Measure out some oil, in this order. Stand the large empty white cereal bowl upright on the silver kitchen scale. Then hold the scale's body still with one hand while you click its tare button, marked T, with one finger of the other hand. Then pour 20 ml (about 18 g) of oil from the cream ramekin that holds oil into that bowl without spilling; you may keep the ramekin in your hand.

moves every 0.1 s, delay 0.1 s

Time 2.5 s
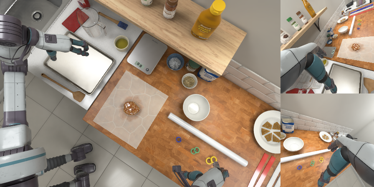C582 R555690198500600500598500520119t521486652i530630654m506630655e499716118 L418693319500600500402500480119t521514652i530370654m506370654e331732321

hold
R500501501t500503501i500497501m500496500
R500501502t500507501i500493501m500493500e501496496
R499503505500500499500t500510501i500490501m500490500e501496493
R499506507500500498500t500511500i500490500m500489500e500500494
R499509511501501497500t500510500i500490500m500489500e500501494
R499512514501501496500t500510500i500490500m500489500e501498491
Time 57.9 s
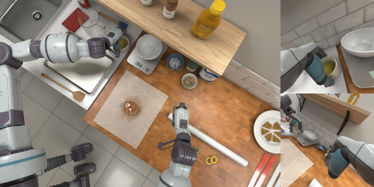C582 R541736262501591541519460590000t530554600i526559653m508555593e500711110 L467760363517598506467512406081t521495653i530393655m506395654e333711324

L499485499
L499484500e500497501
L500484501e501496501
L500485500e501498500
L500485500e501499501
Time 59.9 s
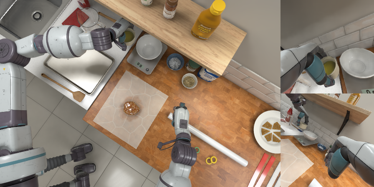C582 R541736262501591541519460590000t530554600i526559653m508555593e500711110 L478737363517598506467511406081t521495653i530393655m506395654e345706326

hold
hold
L501499499501500500500
L502499498
L505499497501500501500
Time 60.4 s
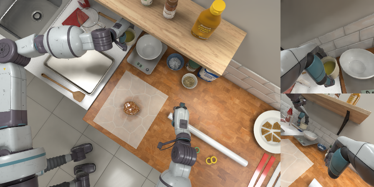C582 R541736262501591541519460590000t530554600i526559653m508555593e500711110 L478737363517598507467512406081t521495653i530393655m506395654e346706326

L507499497500500502500
L510499496501500503500
L512499496501500504500
L515498494502500504500
L515499494502500504500
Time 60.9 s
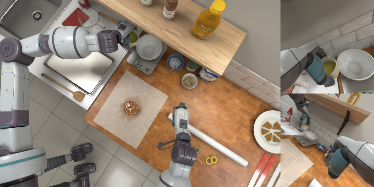C582 R541736262501591541519460590000t530554600i526559653m508555593e500711110 L483737361512599508466512407081t521495653i530393655m506395654e352704326

L514499494502500505500
L512499494502500505500e521497500
L512499494502500505500e521498500
L512500495502500506500e522497499
L513500496503500506500
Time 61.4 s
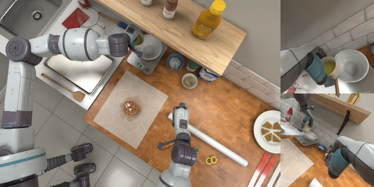C582 R541735262501591541519460590000t530554600i526559653m508555593e500711110 L490737359503599512465512407081t521495653i530393655m506395654e363702326

L512500495503500506500
L511499495502500506500
L510500495502500506500
L510500496503500506500
L509500497503500506500
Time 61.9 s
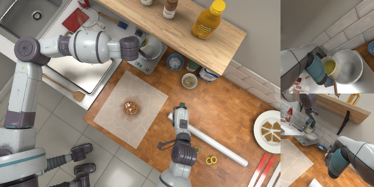C582 R541736262501591541519460590000t530554600i526559653m508555593e500711110 L496737357491598516464512407081t521495653i530393655m506395654e374699325

L509500497502500506500
L508500497502500506500
L508500496503500505500t502482500i500512500m500506499
L506501497503500505500
L505501498502500505500
